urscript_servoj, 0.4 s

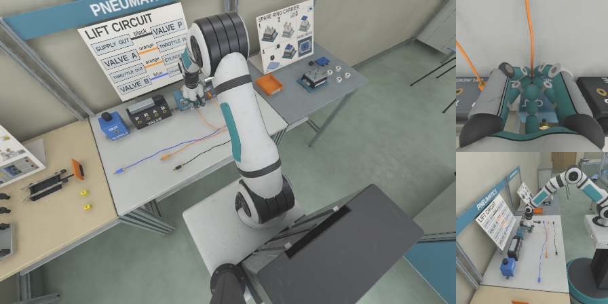R joints 6 40 93 1 38 -42, 671 -62 56, 14 0 -99, 81 58 11, 15, tips 0 -18 146, 18 -6 147, 5 6 145, 12 -17 93, -8 -3 145. Torso joints 664. Base. Camera -1 152 773, 41 -26 -87, -53 -85 0
servoj([0.1069, 0.7007, 1.6296, 0.0192, 0.6680, -0.7374])
rq_move(231)
set_thumb([0.000, -0.018, 0.146])
set_index([0.018, -0.006, 0.147])
set_middle([0.005, 0.006, 0.145])
set_ring([0.012, -0.017, 0.093])
set_little([-0.008, -0.003, 0.145])
set_torso([0.664])
set_base([0.000, 0.000, 0.0000])

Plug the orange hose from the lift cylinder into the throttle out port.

servoj([0.1037, 0.7359, 1.5583, 0.0181, 0.7085, -0.7415])
rq_move(233)
set_thumb([0.000, -0.019, 0.147])
set_index([0.018, -0.005, 0.147])
set_middle([-0.004, -0.002, 0.137])
set_ring([0.013, -0.017, 0.094])
set_little([0.003, 0.002, 0.138])
set_base([0.000, 0.000, -0.0001])
